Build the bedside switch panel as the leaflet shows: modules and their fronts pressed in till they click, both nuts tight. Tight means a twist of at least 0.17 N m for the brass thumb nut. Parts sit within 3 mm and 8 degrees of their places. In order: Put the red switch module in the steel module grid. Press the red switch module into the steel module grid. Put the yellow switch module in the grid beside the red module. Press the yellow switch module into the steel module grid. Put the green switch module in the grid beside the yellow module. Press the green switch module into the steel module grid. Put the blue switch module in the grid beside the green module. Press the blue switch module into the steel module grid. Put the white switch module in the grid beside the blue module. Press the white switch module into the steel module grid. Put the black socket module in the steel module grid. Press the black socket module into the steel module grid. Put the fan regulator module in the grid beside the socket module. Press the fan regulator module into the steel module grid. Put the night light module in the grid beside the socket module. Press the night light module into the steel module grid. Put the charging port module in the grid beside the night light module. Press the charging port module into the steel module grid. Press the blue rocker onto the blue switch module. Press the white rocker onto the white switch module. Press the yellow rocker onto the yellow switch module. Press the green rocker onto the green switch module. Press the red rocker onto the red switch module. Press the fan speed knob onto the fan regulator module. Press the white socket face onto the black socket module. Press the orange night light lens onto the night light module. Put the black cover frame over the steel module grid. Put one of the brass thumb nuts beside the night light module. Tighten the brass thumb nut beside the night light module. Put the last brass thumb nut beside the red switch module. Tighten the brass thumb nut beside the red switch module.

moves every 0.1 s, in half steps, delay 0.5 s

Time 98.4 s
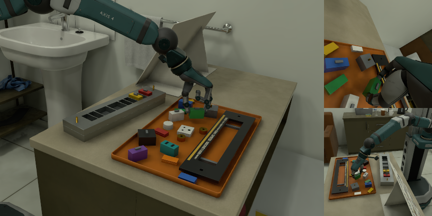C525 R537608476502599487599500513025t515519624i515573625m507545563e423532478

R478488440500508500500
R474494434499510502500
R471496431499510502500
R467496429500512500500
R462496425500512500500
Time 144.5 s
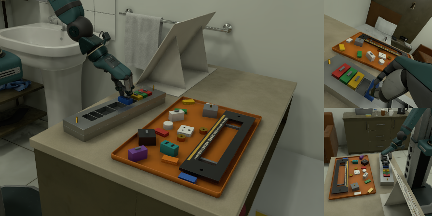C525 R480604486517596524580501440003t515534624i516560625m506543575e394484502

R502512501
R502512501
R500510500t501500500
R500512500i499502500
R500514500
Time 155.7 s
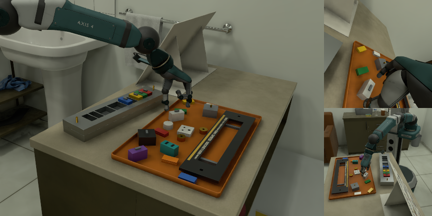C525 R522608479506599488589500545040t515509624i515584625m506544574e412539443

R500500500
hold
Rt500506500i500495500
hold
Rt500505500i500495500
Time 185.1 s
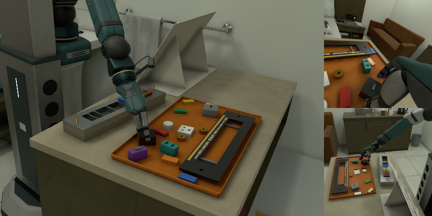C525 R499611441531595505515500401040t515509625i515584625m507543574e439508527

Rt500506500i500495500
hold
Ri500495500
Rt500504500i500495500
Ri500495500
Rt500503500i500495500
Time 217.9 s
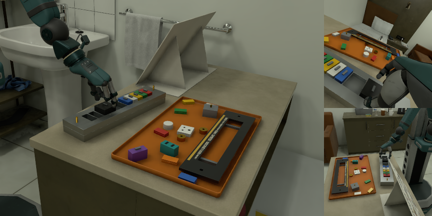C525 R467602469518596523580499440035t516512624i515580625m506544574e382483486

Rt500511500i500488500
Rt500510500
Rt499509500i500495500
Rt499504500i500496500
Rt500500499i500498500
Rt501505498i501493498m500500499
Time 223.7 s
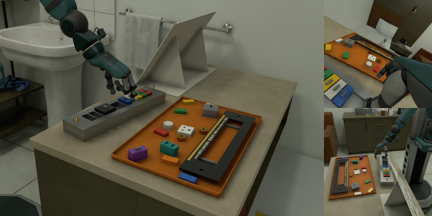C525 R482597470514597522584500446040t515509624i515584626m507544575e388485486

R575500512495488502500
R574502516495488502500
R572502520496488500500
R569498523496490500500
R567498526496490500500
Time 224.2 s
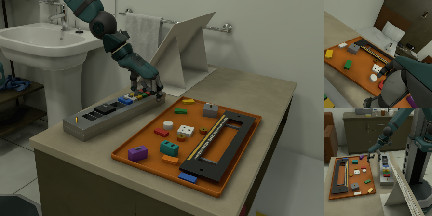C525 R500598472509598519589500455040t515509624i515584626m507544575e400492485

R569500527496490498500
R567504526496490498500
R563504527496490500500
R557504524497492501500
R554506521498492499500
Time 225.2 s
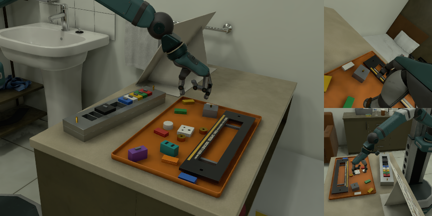C525 R536599483503599513597501474040t515509624i515584626m507544575e423517488

R521512511
R516510509501500498500
R511506505
R506502502
hold
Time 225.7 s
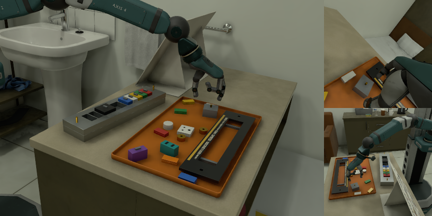C525 R547602488502599512598501478040t515509624i515584626m507544575e430532490

hold
hold
R500504500t500502500i500498500m500500499
R499510502t500506500i500494500m500500498
R501520503t500502500i500498500m500500499
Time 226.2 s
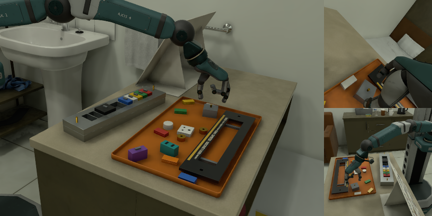C525 R551604489503599512598500478040t515509624i515584626m507544575e433540490

R501528503502502501500t501499500i500501500m500500501
R501532503t500497500
R500530500t500498500
R500524500
R503516499
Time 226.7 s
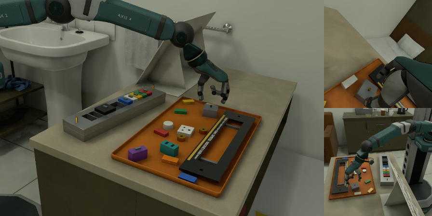C525 R551605490503599512598500478035t515513624i515581626m507544573e433540491

hold
hold
hold
Rt500505500i500496500
hold
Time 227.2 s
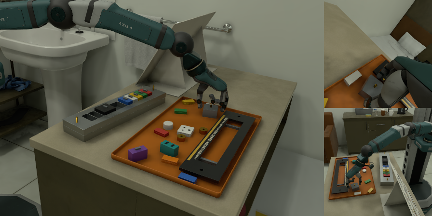C525 R551613490503599513597500477038t515510624i515583626m507544575e434544491

Rt500505500i500496500
Rt500504500i500495500
Rt500504500i500495500
Rt500504500i500494500
Ri500495499m500500499
Rt501512498i501487497m500500497
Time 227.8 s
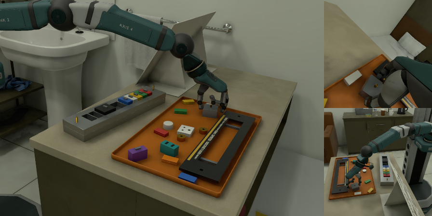C525 R552613490503599513597500477035t515512624i515581626m507544575e434545491

Rt501521496i502479495
Rt502524494i503478494m500500497
Rt502525494i503476494m500500497
Rm500500497
R499496502m500500497
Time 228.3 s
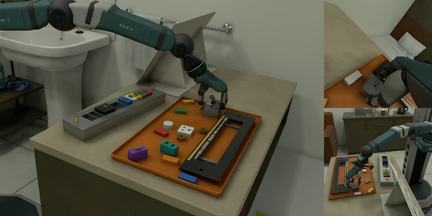C525 R552613490503599513597500477028t515516625i515575625m507544574e434545491

R499492502m500500497
R499482502
R497476501m500500497
R497466501
R498458499m500500497
R495452487
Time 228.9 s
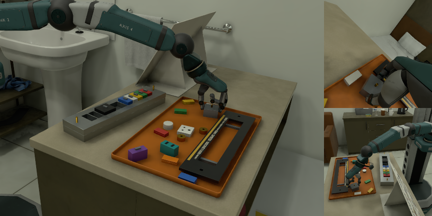C525 R552613490503599513597500477026t515518624i515574625m507544569e434545491

R490452472500504500500
R484460456500506500500m500501499
R479470443500508500500
R471478431500510500500
R462484425500512500500
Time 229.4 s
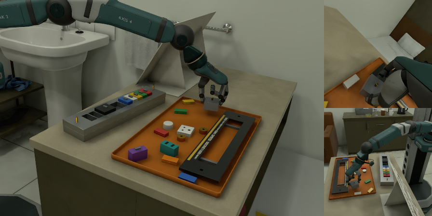C525 R551606490503599513597500477026t515518624i515574625m507544564e433541491

R452488423500512500500
R446492423500512500500
R441496423499512502500
R437498423499514502500
R436498425500514500500
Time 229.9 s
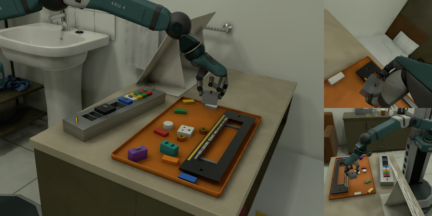C525 R547597478504599513596500472026t515518624i515574625m507545563e429529486

R433494428500512500500
R425496436499512502500
R420498442499512502500
R419502450499512502500
R422504458499510502500
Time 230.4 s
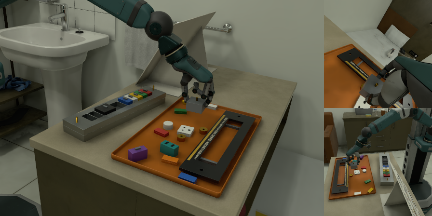C525 R532595458505599512592500460026t515518624i515574625m507545563e420515479

R426504464499510502500
R430504470500510500500
R435504474502510501500
R441506475501508503500
R450504481499506502500
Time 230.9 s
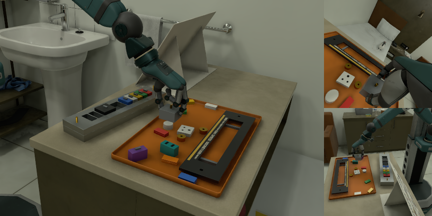C525 R513594442507599511587499450026t515518624i515574625m507545563e408502474

R453502487500506500500
R460502492
R469502491499504502500
R479500493
R488498497
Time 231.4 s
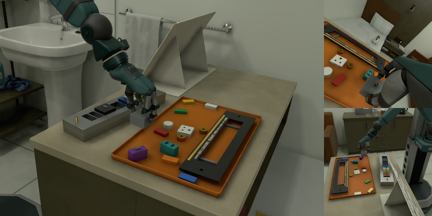C525 R495596435508599511582500443026t515518624i515574625m507545563e399495473

R494498499
hold
hold
hold
B499500501
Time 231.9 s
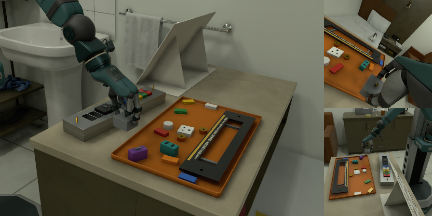C525 R486596432508599510580500440026t515518624i515574625m507545563e394491473

B496500506
B492500513
B488500521
B484500527
R501500503 B480499534
B476499541
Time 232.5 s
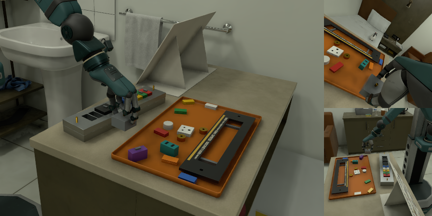C525 R485596432508599510580500440026t515518624i515574625m507545563e393491473

B472499546
B469499551
B465498558
B462498563
B459497567
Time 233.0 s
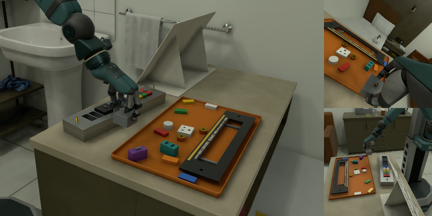C525 R486596438507599511585500447026t515518624i515574625m507545563e391491471

B457497571
R499500502500500500500 B455497574
B453497577
B451496581
R501498503 B450496583
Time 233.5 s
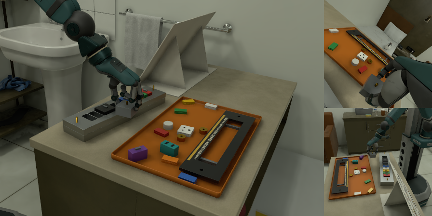C525 R485596450505599512593500462026t515518624i515574625m507545563e385491464

B449496584
B448496585
B447496586
B447495586
Rt501524494 B448495586
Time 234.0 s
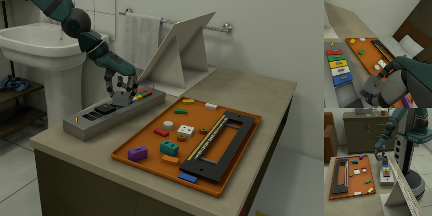C525 R479596469501599513600500492026t515518624i515574625m507545563e380491454

B450496582
B451496580
B452496579
R500500500 B453496577
B455496572
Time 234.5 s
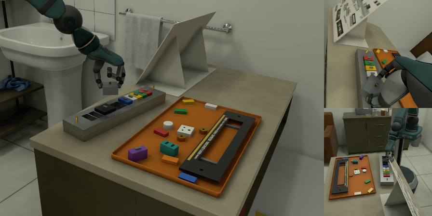C525 R469596485497599513598500520026t515518624i515574625m507545563e378491441

B457497569
B461497563
B463497560
B466497555
B470498549
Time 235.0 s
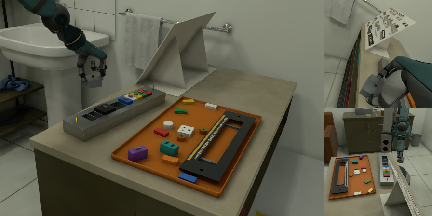C525 R451596499493599511586500552026t515519624i515574625m507545563e379491429

R500500500 B474498542
B477498536
B481498530
R502500501 B485499523
B489499517
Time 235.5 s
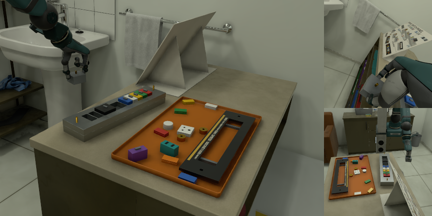C525 R436596505491599509571500571026t514519624i515574625m507545563e383491419

R500500500 B493499511
B496499506
B492499502
R500500500 B481499501
B466499498
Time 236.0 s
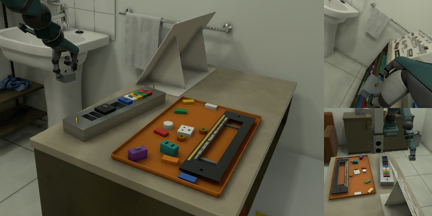C525 R428596506490599508561500579026t515519624i515574625m507545563e387491415

B454500493
B445500491
B440500491
B438501491
B440501491
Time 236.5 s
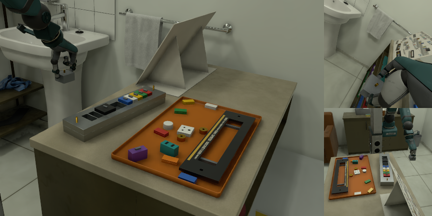C525 R428596505490599507558500581026t515519624i515574625m507545563e390491412

B447501493
B457501495
B470501495
B484501496
hold
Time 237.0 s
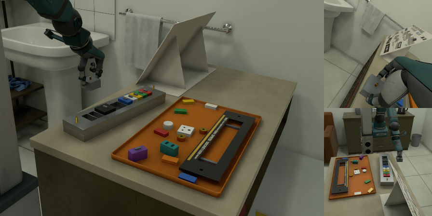C525 R455596492489599508559500581026t514519624i515574625m507545563e416491399

hold
hold
hold
R499506497 B500500500
R498516495
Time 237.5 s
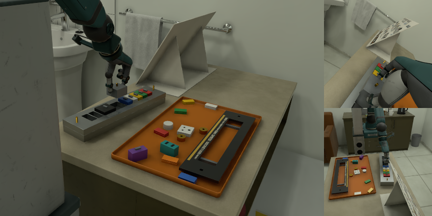C525 R475596482489599508560500580026t514519624i515574625m507545563e434491390

R499526491
R501530487
R500526489498500499500
R502518494
hold
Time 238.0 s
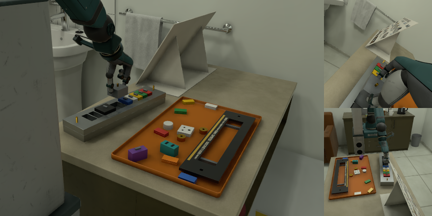C525 R475597482490599508560500580026t514519624i515574625m507545563e435491390

R501502498
hold
hold
hold
R498500499501504503500
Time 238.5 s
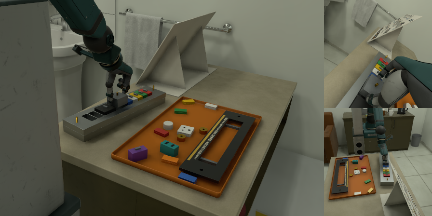C525 R475603479490599507560500580026t514519624i515574625m507545563e436493392

R498502499503506503500
R498502499
R498502499
hold
hold
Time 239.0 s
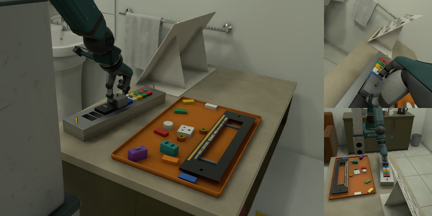C525 R475603479490599507560501580026t514519624i515574625m507545563e436493392

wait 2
R501500498
hold
R500502500
hold
R500504500t503524495
hold
R498504499
hold
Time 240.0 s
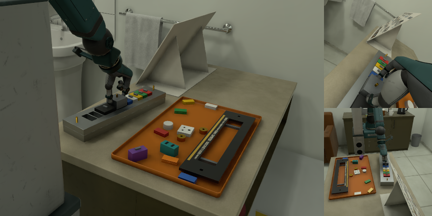C525 R475604479489599508562500578026t514519624i515574625m507545563e436493392

R500504500
hold
R501504498
hold
R500500500
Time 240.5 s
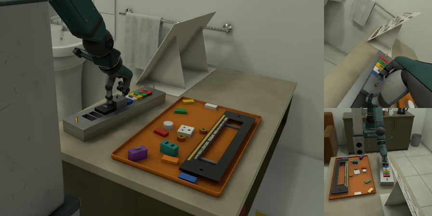C525 R475605479489599509562500578026t515519624i515574625m507545563e436493392

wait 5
Rt501518496i502482496
R501500498t500506499i500494499
Rt500499500i500501500
Rt500497500i500503500
Rt500495500i500504500
Rt500494500i500506500m500499505
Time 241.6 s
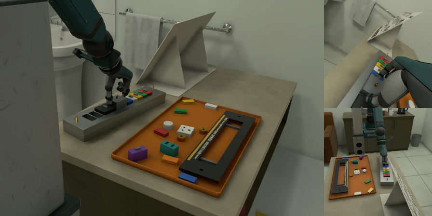C525 R475605479489599508562500578026t515519624i515574625m507545563e436493393

Rt500495500i500506500m500499506
Rt500498500i500506500m500500506
Rt500501500i500506500m500500506
R499498502i500507500m500500505
R499494502m500500504
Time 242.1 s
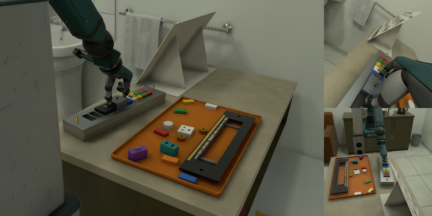C525 R475605479489599508562500578031t515515624i515577625m507545563e436493392

R501488503i500507500
R501482503
R502482501i500502500
R500486500i500497500
R500492500i500495500
